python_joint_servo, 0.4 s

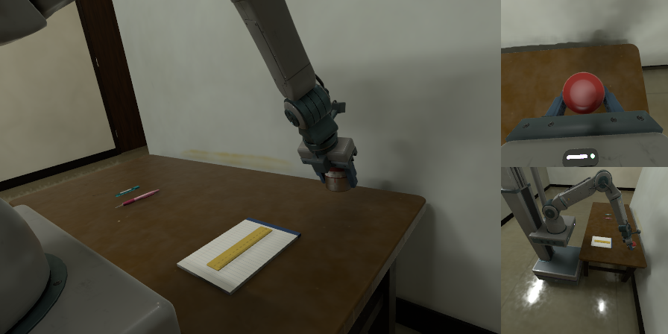R joints -8 57 -7 94 -56 -4 -118, 715 32 528, 51 1 -86, 2 -100 0, 61. Torso joints 281. Camera 88 -287 807, 69 65 -31, 65 -75 -13
arm.servo_j([-0.138, 0.994, -0.116, 1.648, -0.984, -0.069, -2.060])
arm.gripper.move(0.061)
torso.move(0.281)

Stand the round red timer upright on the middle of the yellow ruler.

arm.servo_j([-0.179, 0.988, -0.162, 1.676, -0.960, -0.098, -2.054])
arm.gripper.move(0.051)
